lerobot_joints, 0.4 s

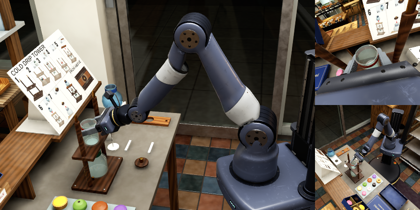R joints 31 38 103 -4 -26 2, 565 -310 225, 79 -44 -42, -49 -87 0, 57. Torso joints 499. Base. Camera 583 888 1031, -19 -82 -53, -96 27 -7
{"j1.pos": 31.2, "j2.pos": 38.1, "j3.pos": 103.1, "j4.pos": -3.6, "j5.pos": -26.4, "j6.pos": 2.0, "grip.pos": 52, "t1.pos": 499.2, "forward.pos": 0.0, "left.pos": 0.0, "turn_left.pos": 0.0}

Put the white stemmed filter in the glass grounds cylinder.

{"j1.pos": 31.3, "j2.pos": 38.1, "j3.pos": 103.2, "j4.pos": -3.8, "j5.pos": -26.6, "j6.pos": 2.2, "grip.pos": 68, "t1.pos": 499.1, "forward.pos": -0.1, "left.pos": 0.1, "turn_left.pos": 0.0}
